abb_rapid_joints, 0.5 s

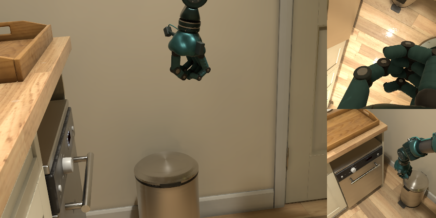R joints 97 43 101 5 25 144, -82 -622 784, -10 -18 -98, -45 88 -12, 0, tips 0 23 120, 35 11 109, 12 22 121, -12 22 121, -35 11 109. Camera 1041 -790 1113, -94 10 -34, 12 99 -6
MoveAbsJ [97.1,43.0,101.0,4.5,24.7,144.2], vmax, fine, tool0;
g_MoveTo 0.0;
Set_thumb [0.0,23.3,120.3];
Set_index [34.5,11.1,108.7];
Set_middle [11.5,21.7,120.9];
Set_ring [-11.5,21.7,120.9];
Set_little [-34.5,11.1,108.7];

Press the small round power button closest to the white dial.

MoveAbsJ [91.0,51.6,96.0,9.8,6.5,116.4], vmax, fine, tool0;
Set_thumb [0.0,-1.6,140.3];
Set_middle [11.5,18.7,108.9];
Set_ring [-11.5,18.7,108.9];
